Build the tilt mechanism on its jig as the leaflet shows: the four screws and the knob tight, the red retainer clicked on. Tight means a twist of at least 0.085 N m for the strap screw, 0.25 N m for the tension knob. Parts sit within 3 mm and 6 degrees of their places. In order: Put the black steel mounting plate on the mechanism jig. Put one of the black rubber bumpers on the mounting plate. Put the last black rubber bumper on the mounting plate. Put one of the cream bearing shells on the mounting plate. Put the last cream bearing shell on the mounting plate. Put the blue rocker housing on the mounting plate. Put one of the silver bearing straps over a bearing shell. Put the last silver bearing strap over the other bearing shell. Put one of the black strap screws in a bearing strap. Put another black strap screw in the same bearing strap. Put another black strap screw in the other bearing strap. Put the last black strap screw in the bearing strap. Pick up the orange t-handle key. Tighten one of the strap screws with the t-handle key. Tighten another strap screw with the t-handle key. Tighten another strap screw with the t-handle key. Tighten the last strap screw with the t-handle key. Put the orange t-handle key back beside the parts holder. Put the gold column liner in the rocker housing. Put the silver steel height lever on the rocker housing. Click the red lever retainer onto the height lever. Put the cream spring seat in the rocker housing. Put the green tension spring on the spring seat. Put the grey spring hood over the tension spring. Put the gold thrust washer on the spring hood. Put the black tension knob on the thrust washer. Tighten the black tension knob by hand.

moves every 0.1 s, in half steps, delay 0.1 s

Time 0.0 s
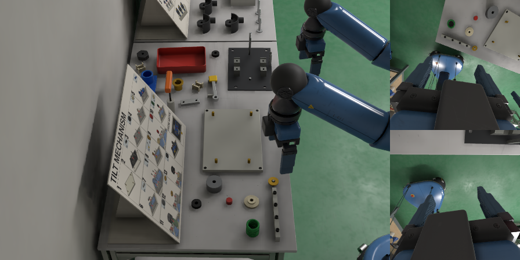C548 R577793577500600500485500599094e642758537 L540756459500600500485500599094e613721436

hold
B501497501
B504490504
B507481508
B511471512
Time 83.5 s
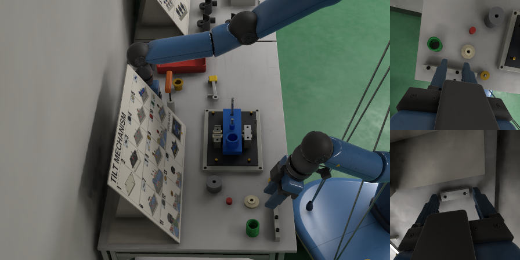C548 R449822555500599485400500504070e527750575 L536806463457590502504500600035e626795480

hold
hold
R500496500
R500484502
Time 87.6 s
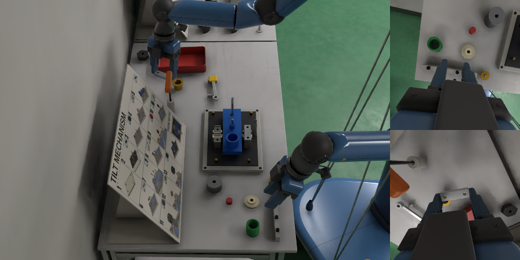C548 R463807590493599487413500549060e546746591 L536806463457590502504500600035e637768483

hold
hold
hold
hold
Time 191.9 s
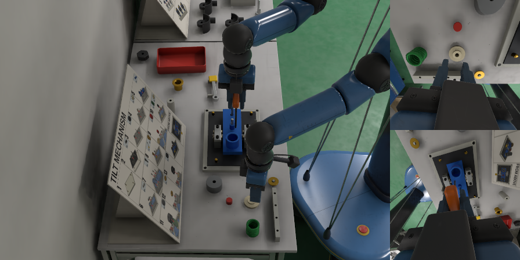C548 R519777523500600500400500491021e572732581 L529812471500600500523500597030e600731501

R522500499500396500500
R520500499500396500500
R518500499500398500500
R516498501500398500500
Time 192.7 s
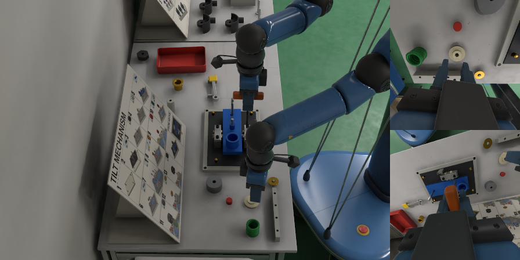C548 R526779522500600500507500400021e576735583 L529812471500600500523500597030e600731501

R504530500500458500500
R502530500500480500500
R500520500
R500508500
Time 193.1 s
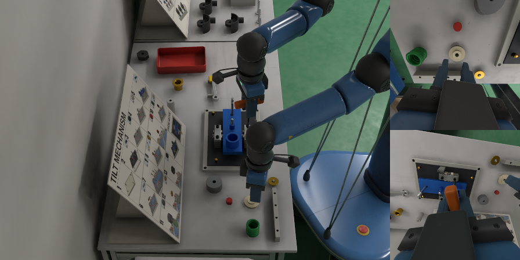C548 R527785522500600500527500404021e577735584 L529812471500600500523500597030e600731501

hold
hold
R500508500
R500514500500506500500
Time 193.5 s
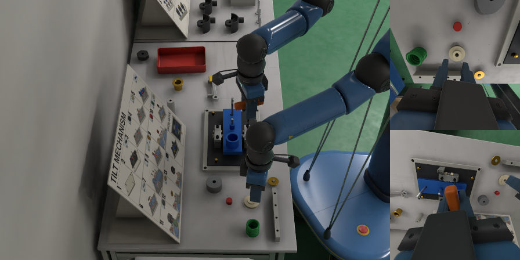C548 R527786522500600500527500404021e577735584 L529812471500600500523500597030e600731501

R500510502500546500500
R500502500500588502500
R500502500500604502500
R500502500500608500500
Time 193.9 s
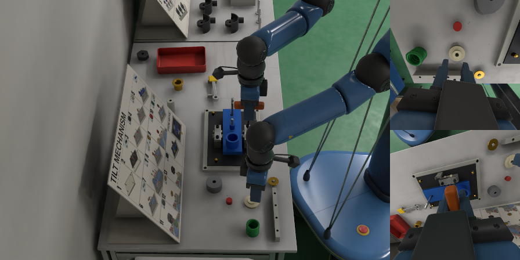C548 R527787522500600500472500404021e577735584 L529812471500600500523500597030e600731501

R498502500500610500500
R500502500500608500500
R500502500500608502500
R500502500500610502500
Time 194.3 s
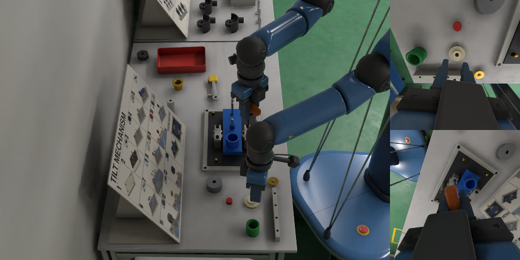C548 R527787522500600501410500456021e577735584 L529812471500600500523500597030e600731501

R500502500500610500500
R498502500498608500500
R498502500498608500500
R500502498500610502500
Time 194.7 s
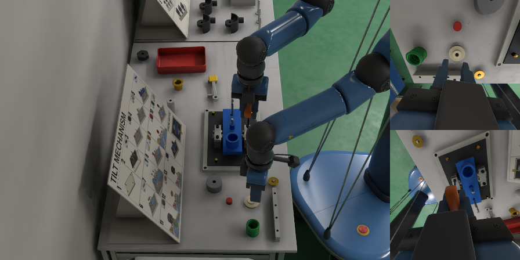C548 R527787523500600500404500528021e577735584 L529812471500600500523500597030e600731501

R500502498500608502500
R498502500500608502500
R498502500498610500500
R498502500498608500500
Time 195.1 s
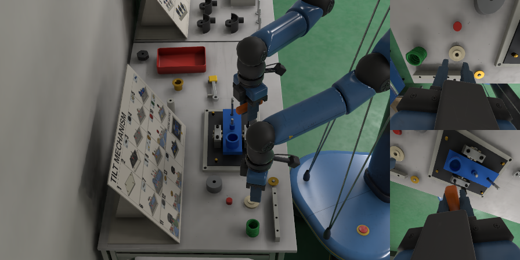C548 R527787522500600500467500594021e577735584 L529812471500600500523500597030e600731501

R500502500500608502500
R500502500500610502500
R498502500500610502500
R498502500500608500500
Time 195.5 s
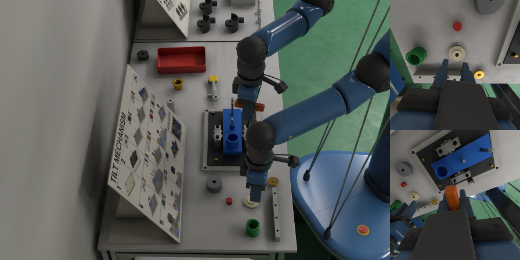C548 R527787522500600501548499588021e577735584 L529812471500600500523500597030e600731501

R498502500500608502500
R500502500500608502500
R500502500500608502500
R500502500500610502500
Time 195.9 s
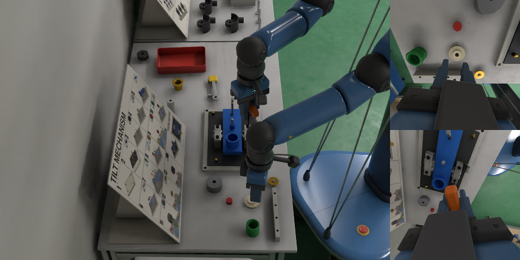C548 R527787522500600501594499534021e577735584 L529812471500600500523500597030e600731501

R500502500500610502500
R498500500500602502500
R498494500500562500500
R498488500498512500500
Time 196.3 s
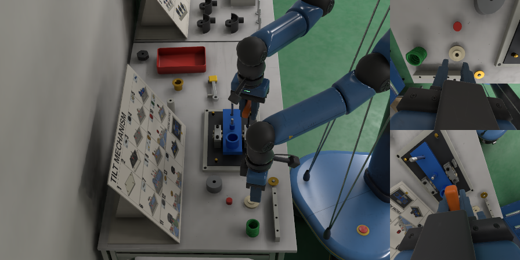C548 R527787522501600501590500457021e577735584 L529812471500600500523500597030e600732501

R500488500498454502500
R502494502500406502500
R504498502502388500500
R502498500500386500500
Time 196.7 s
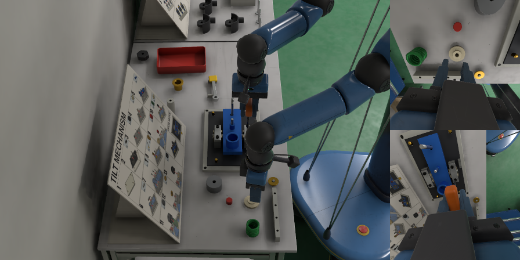C548 R527786523500600500599500514021e577735584 L529812471500600500523500597030e600731501

R500500498500384500500
R500500500500384498500
R500500500500384498500
R500500500500384500500
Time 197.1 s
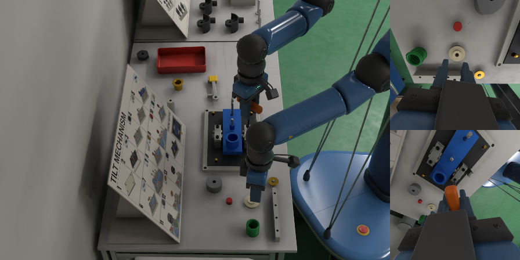C548 R527786522500600500552500586021e577735584 L529812471500600500523500597030e600731501

R500498500500384500500
R500498502500384500500
R500498502500384500500
R502500500500384500500
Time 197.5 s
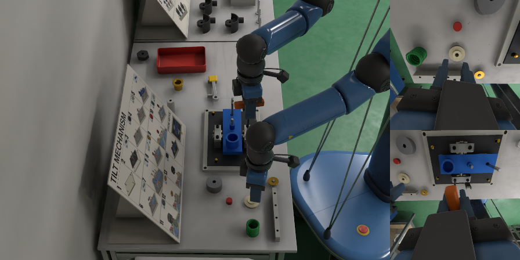C548 R527786523500600500476500597021e577735584 L529812471500600500523500597030e600731501

R502500500500384500500
R500500500500386500500
R500498500500384500500
R500498500500384500500
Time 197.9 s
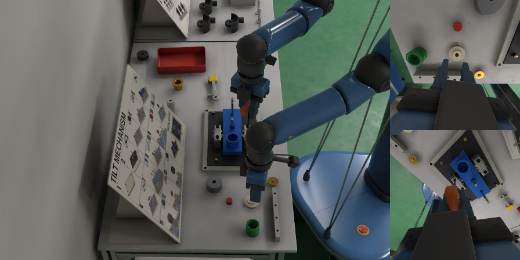C548 R527786522500600500405500532021e577735584 L529812471500600500523500597030e600731501

R500500500500384500500
R500500500500384500500
R500498500500384500500
R502498500500384500500
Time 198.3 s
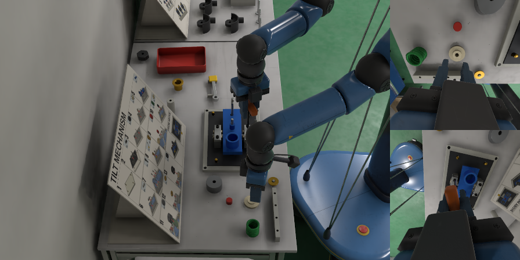C548 R527786522500600500415500447021e577735584 L529812471500600500523500597030e600731501

R502500500500384500500
R500500500500384500500
R500500500500384500500
R500498502500392500500
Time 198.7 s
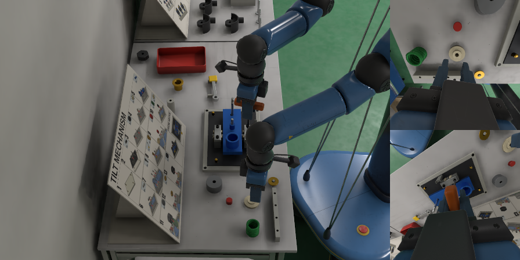C548 R527786522500600500488500401021e577735584 L529812471500600500523500597030e600731501

R500500502500434500500
R500500500500478500500
hold
hold
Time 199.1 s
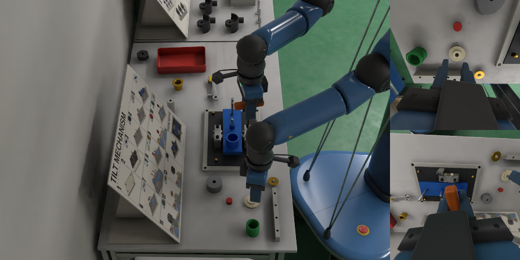C548 R527786522500600501518501402021e577735584 L529812471500600500523500597030e600731501

R502498500
R502500500
R502506500
R502510500500508500500
R502508500500548500500
R500502500498592500500
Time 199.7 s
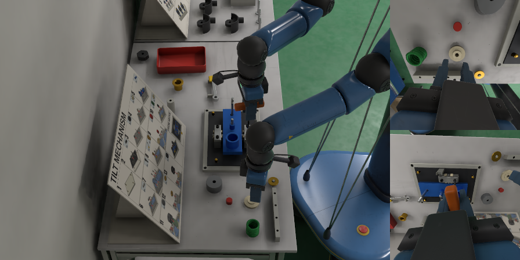C548 R527787522500600501510501401021e577735584 L529812471500600500523500597030e600731501

R500502500498612500500
R500500500500616500500
R500500498500616500500
R500502498500616500500
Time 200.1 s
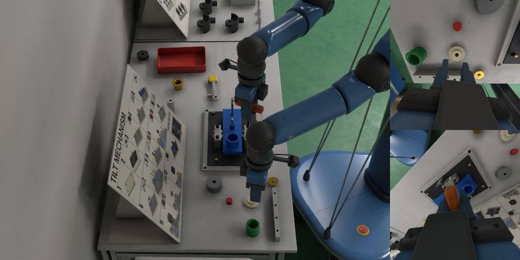C548 R527787522500600500432500427021e577735584 L529812471500600500523500597030e600731501

R500502498498616500500
R500502500498616500500
R500502500498616500500
R500500498498616500500
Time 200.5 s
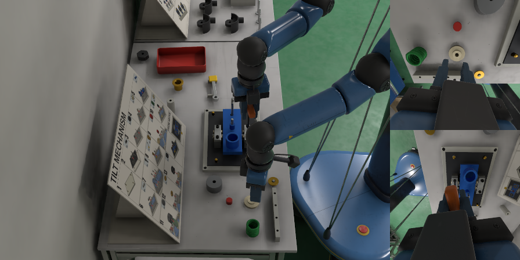C548 R527787522500600500400500507021e577735584 L529812471500600500523500597030e600731501

R500500498500616500500
R500502498500616500500
R500502500498616500500
R500502500498616502500
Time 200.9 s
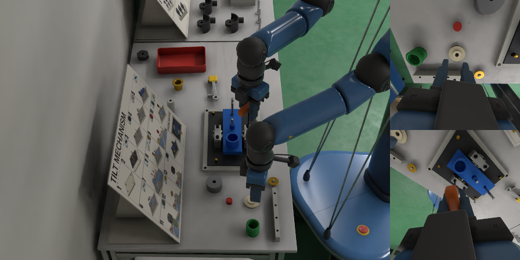C548 R527787522500600501443499582021e577735584 L529812471500600500523500597030e600731501

R500502498498616502500
R500502498498616500500
R500502498498616500500
R500500498498616500500
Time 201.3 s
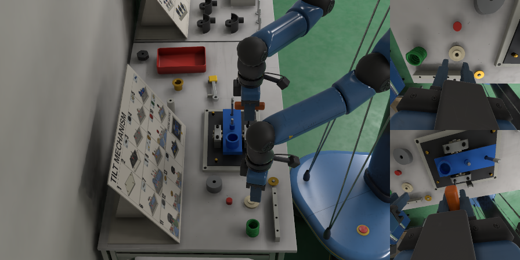C548 R527787522500600500528500596021e577735584 L529812471500600500523500597030e600731501

R500502500500616500500
R500502500498616500500
R502502500498616502500
R502502498500616500500
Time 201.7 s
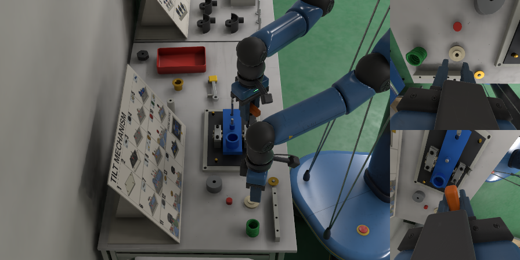C548 R527788522500600500592500538021e577736584 L529812471500600500523500597030e600731501

R500502498500616500500
R500500500498608500500
R500494500498566500500
R500486500500514500500
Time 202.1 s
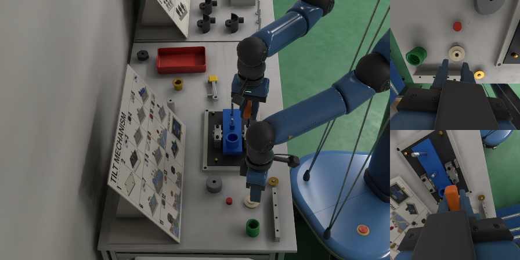C548 R527788522500600500594500465021e577735584 L529812471500600500523500597030e600731501

R502486498500454500500
R502494500500406500500
R502500502500388500500
R500500502500384500500
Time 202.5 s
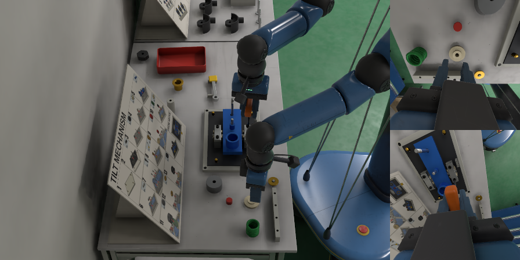C548 R527786522500600500600500503021e577735584 L529812471500600500523500597030e600731501

R500500500500384500500
R500498500500384498500
R500498500500384498500
R500498500500386500500
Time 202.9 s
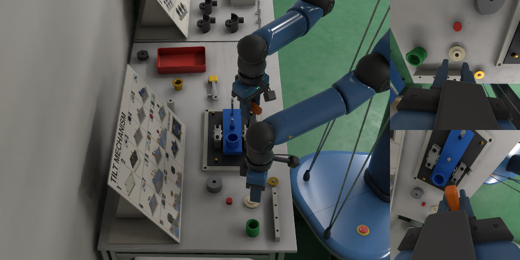C548 R527786522500600500561500579021e577735584 L529812471500600500523500597030e600731501

R500500500500384500500
R502500500500384500500
R500500500500384500500
R500500500500384500500
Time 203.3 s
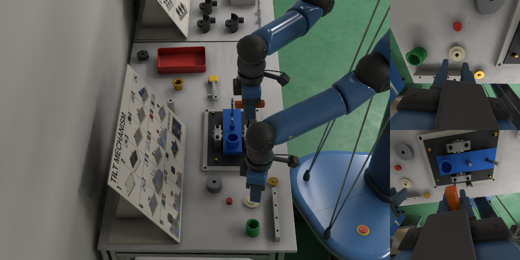C548 R527786522500600500477500597021e577735584 L529812471500600500523500597030e600731501

R500498500500384500500
R500498502500384500500
R502500502500384500500
R502500500500384500500
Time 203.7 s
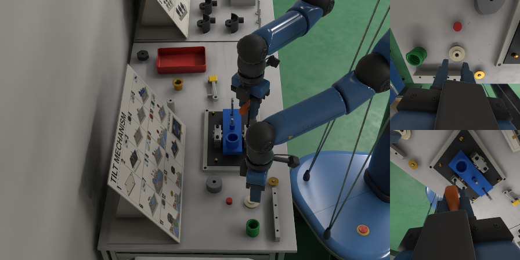C548 R527786522500600500415500552021e577735584 L529812471500600500523500597030e600731501

R500498500500384500500
R500498500500384500500
R500500500500384500500
R500500500500384500500
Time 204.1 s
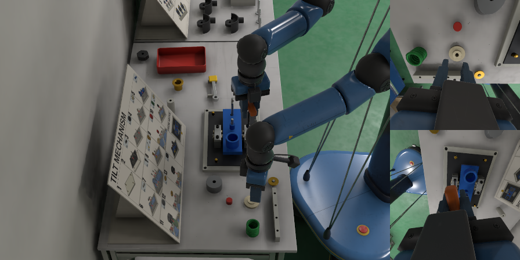C548 R527786522500600500406500467021e577735584 L529812471500600500523500597030e600731501

R500498500500384500500
R502498500500384500500
R502500500500384500500
R500500500500394500500
